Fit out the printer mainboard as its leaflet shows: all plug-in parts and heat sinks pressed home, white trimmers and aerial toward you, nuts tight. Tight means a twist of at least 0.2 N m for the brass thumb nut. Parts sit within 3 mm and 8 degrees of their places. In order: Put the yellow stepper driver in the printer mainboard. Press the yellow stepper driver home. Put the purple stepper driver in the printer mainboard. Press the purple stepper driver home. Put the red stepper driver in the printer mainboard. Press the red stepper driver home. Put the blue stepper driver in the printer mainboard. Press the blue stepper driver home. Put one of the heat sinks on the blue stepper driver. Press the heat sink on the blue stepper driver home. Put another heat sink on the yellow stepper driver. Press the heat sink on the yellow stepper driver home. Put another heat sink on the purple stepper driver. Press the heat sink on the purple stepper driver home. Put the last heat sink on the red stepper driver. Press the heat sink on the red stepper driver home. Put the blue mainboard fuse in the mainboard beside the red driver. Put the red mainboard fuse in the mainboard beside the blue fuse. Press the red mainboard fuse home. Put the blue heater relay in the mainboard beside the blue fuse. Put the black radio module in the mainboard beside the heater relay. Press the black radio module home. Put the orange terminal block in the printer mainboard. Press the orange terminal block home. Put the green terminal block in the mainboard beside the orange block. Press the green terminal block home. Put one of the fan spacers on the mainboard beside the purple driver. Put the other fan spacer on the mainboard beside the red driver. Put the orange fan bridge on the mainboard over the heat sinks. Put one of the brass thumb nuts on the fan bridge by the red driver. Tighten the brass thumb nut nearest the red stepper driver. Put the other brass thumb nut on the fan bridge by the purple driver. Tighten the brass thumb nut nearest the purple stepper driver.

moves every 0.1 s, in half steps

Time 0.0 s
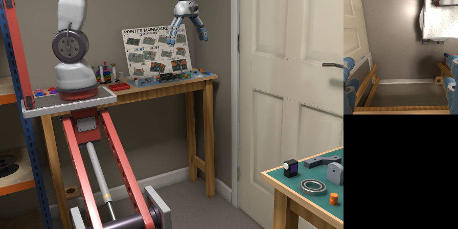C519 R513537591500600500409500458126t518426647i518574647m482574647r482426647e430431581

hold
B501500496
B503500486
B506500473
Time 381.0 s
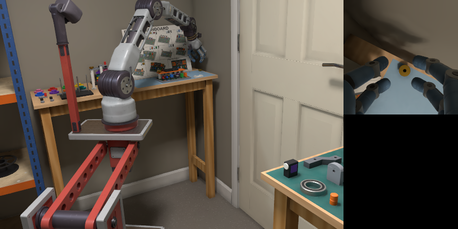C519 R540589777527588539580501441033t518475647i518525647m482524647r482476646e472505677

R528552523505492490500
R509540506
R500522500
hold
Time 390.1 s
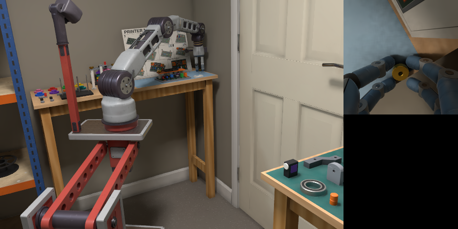C519 R541603776505599511509488599014t518485646i518515647m482516646r482485647e484529691

R500504500i500495500
Rt500504500i500495500m500495500r500505500
Rt500504500i500495500m500495500r500505500
Rt500504500i500495500m500495500r500505500
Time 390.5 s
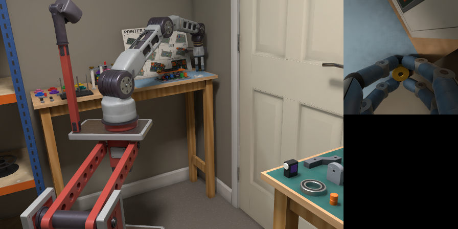C519 R541603776505599512509488599003t518490646i518509647m482510647r482491647e484529691

Rt500504501i500494500m500495500r500505500
Rt500504501m500495500r500505500
Rt500501500i500498499m500499499r500502499
Rt500506497i500490496m500491496r500510496
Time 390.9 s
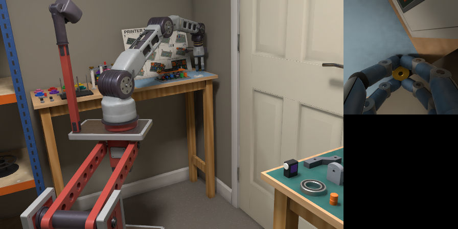C519 R541603776505599512509488599000t518492647i518507647m482508647r482493647e484529691

Rt500510495i500484492m500484493r500516492
Rt500513494i500481490m500481491r500519491
hold
R500498500
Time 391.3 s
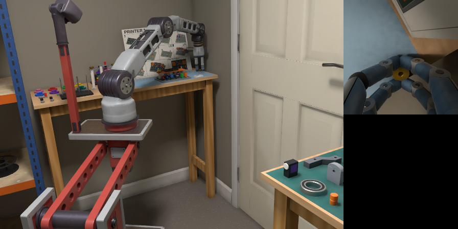C519 R541603776505599512509488599000t519494646i518505647m482506646r482495647e484529692

R500494500
R500488500
R500484500
R500486500
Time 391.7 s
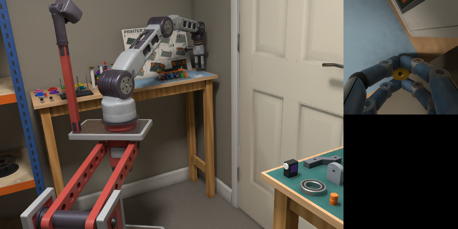C519 R541601776505599512509488599000t519494646i518505647m482506646r482495647e484529691

R500492500
hold
hold
R500488500
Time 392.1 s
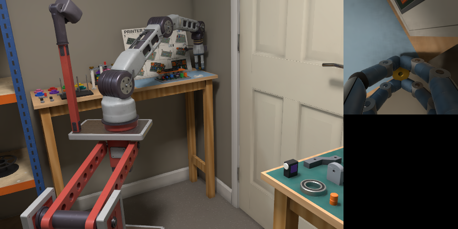C519 R541600776505599512509488599000t519494646i518505647m482506646r482495647e484529691

R500472500500498500500
R498454497500494500500
R493444493498488501500
R485450483497480502500
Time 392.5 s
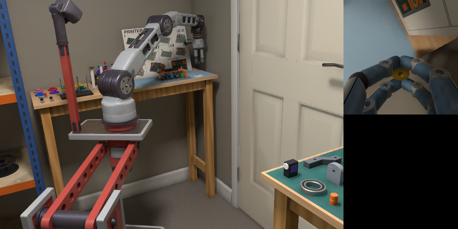C519 R540590775504599511502489599000t519494646i518505647m482506646r482495647e483527690

R477468474494472501500
R470480467494468501500
R466492464494468501500
R466496464495468503500
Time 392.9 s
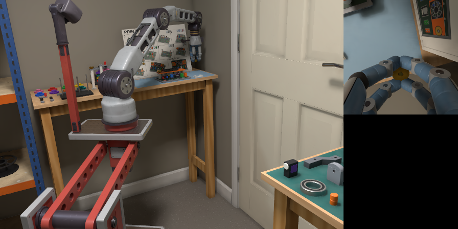C519 R533586767500600507479493598000t519494646i518505647m482506646r482495647e480518686

R466500464495468503500
R468500463495468503500
R469500465495462503500
R480500479498434501500
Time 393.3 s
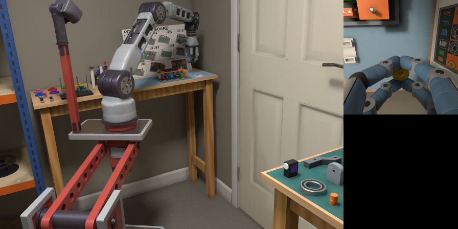C519 R526586760497600504452495587000t519494646i518505647m482506646r482495647e476511680

R493500493501406497500
R499500498502394496500
R500498500504390495500
R500500500504388495500
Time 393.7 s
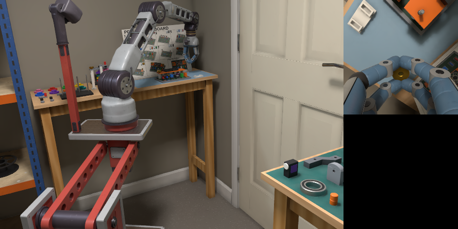C519 R526586759496600504404496526000t519494646i518505647m482506646r482495647e475510680

R499500498504394495500
R486500485502422499500
R472498470498452504500
R466498464496466505500
